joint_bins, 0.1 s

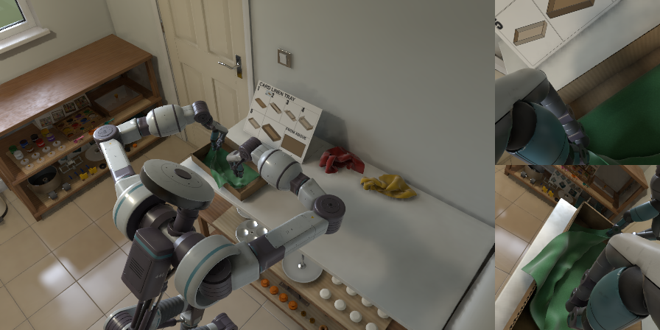R joints 121 16 -85 106 81 -61 4, 604 234 886, 7 -6 -100, 8 100 -5, 0, tips 20 48 154, 29 63 155, 6 66 154. L joints 114 79 -77 107 80 -75 27, 672 473 869, -29 1 -96, -96 4 29, 0, tips 21 -45 154, 30 -63 155, 6 -62 154. Torso joints 305. Base. Camera -259 -816 2293, 47 53 -71, 71 -70 -6

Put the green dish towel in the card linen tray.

128 131 129 134 125 133 123 0 128 130 128 129 125 127 127 126 128 128 128 128 128 128 128 128 0 128 128 128 128 128 128 128 128 128 128 128 128 128
